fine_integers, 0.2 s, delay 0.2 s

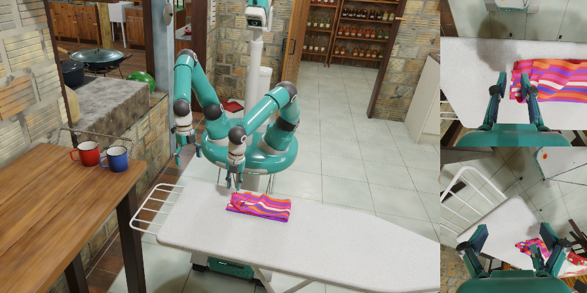R 481 -185 986, 12 17 -98, -82 58 0, 96. L 525 22 935, -1 0 -100, 0 100 0, 28. Camera 1598 198 1737, -85 -19 -50, -24 97 5
48129,-18471,98562,-13599,26194,1447,9571,52482,2224,93524,-12,-31348,-25,2752

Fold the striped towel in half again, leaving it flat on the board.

48120,-18470,98564,-13599,26193,1448,9572,52336,2176,93228,-4,-31345,-12,2754
